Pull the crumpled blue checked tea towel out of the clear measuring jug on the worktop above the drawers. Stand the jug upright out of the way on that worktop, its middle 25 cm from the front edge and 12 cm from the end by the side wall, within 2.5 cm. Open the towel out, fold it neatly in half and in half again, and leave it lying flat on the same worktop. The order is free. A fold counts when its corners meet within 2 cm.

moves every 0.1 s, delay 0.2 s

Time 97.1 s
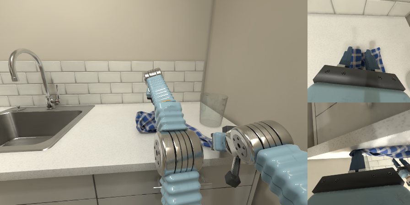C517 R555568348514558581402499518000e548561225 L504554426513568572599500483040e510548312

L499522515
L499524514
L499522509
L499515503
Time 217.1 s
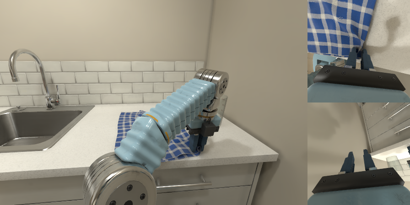C517 R578554266532576556414500550030e539541163 L533570343497599514598500519030e482546287

L500487500
L500477502501500499500
L499470507502500499500
L496468519505501498500
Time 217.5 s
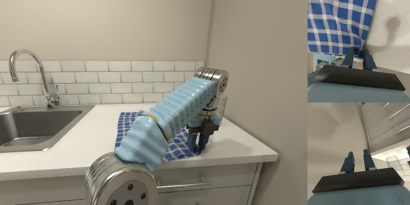C517 R578554266532576556414500550030e539541163 L533567343497599514598500519030e484546288

L494471532508502498500
L492475545512502497500
L491478553515503497500
L490481557517504498500
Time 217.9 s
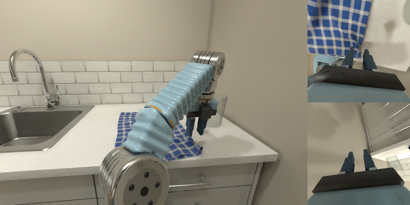C517 R578554266532576556414500550030e539541163 L532555353500598521598496517030e490545293

L490483559517504499500
L489487561518503500500
L488491561518502500500
L488494559518502501500
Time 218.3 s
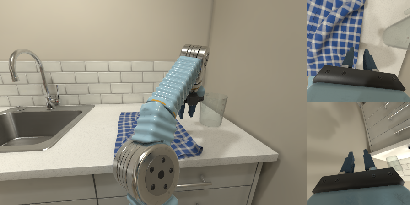C517 R578554266532576556413500550030e539541163 L528548376505591541599490511030e495545299

L489496555516501502500
L491497542513501501500
L494498528509501501500
L496497514506500501500
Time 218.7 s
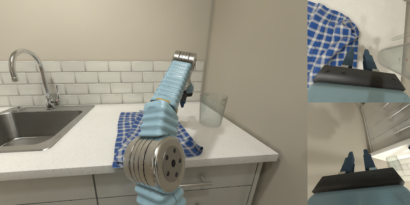C517 R578554266532576556413500550030e539541163 L524547399504581559599490506030e499546303

hold
hold
hold
L499499500
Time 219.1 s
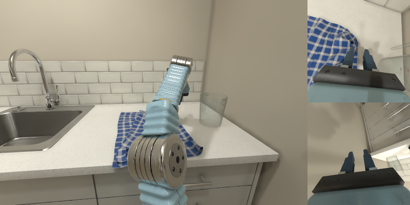C517 R578554266532576556414500550030e539541163 L523547404504577564599491505030e499546303

hold
hold
L498501504501499500508
L495503512502497502500
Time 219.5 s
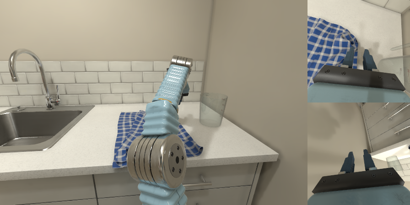C517 R578554266532576556414500550030e539541163 L523547404504577564599491505030e499546303

L492507523503494504500
L490511532504491505500
L488515537505490505500
L488518537504490505500
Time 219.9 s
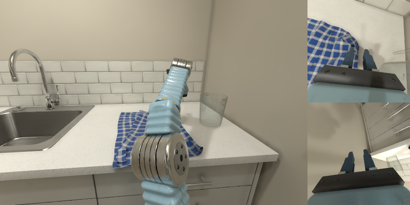C517 R578554266532576556414500550030e539541163 L521550411498575566599494511030e504546307

L490520529502492504500
L493521521500494503500
L495517511499496501500
L497512505499497500500
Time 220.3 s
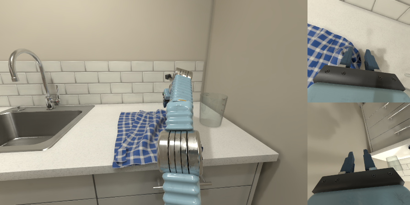C517 R578554266532576556413500550030e539541163 L517558424485572568597499523038e515548313

L498504501
L499500500
hold
hold
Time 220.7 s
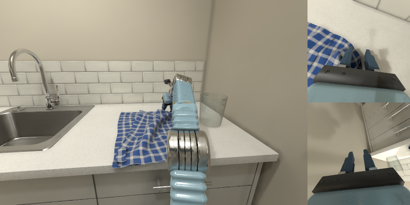C517 R578554266532576556414500550030e539541163 L517563427482573566597500526038e517549314

hold
L499501498499500499500
L500504498498500499500
L500508498497500499500
L500510498
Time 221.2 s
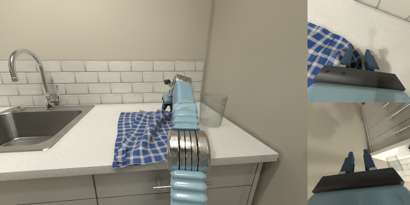C517 R578554266532576556414500550030e539541163 L517564427483574565597500526038e517549314

L499509498
L500506498
L500503499
L499500499
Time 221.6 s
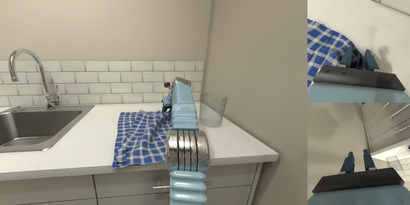C517 R578554266532576556413500550030e539541163 L517568426483575564597500526038e516549314

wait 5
L499500500
hold
hold
L499500500
hold
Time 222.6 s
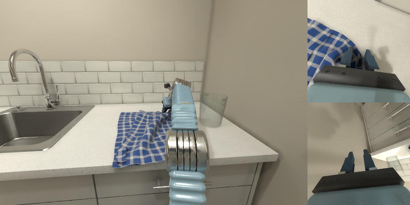C517 R578554266532576556414500550030e539541163 L517568427483575564597500526038e516549314

L499501500499500500462
hold
hold
hold
hold
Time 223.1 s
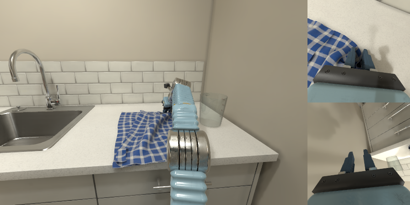C517 R578554266532576556414500550030e539541163 L516568427482575563597501526009e517549314

L501501500
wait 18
L501497500501501500500
L501493501502502500500
L501485502504503500500
L500476503506503500500
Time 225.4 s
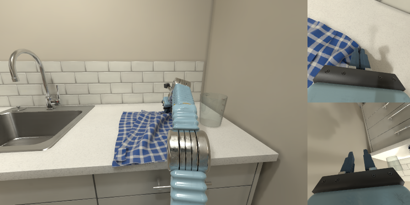C517 R578554266532576556414500550030e539541163 L517568427483575564597501525006e516549314

L500470505507504501500
L500468506508506501500
L500469507508506501500
L499471508508506501500
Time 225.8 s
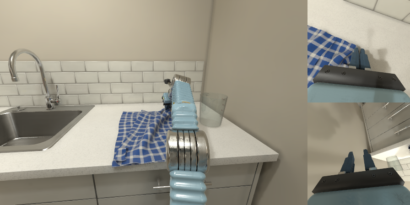C517 R578554266532576556414500550030e539541163 L517559429486570570598500520006e517549314

L500477507507505501500
L500484504505503501500
L500491501
L499496500501501500500
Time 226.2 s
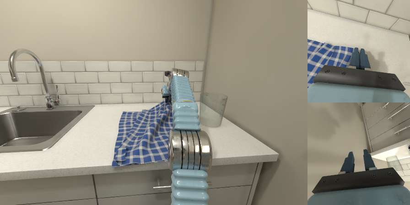C517 R578554266532576556414500550030e539541163 L517550432490562578599499513006e518550316

hold
hold
hold
hold
